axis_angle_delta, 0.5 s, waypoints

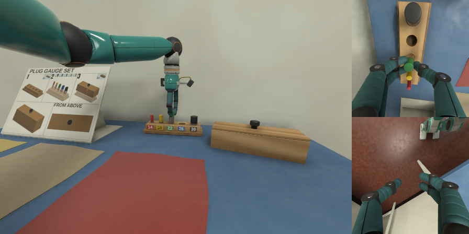R 315 -320 1005, 1 1 -100, 0 100 1, 36, tips 0 -27 146, 12 26 147, -12 26 147. L 542 471 946, 3 6 -100, -79 -60 -6, 9, tips 0 13 145, 12 -14 147, -12 -12 146. Base. Head 46 14. Camera 172 67 1064, 68 69 -25, 72 -70 0

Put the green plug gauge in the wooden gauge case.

right position: -0.1 0.0 0.0; gripper: 3.7; thumb: 0.0 0.0 0.0; index: 0.0 -0.1 0.0; middle: 0.0 0.0 0.0
left position: 0.0 0.0 -1.0; rotation: -0.59 0.81 0.04 0.9; gripper: 0.0; thumb: 0.0 -1.6 -0.7; index: 0.0 1.4 -0.5; middle: 0.0 1.1 -0.5
base: -0.1 0.0 0.0
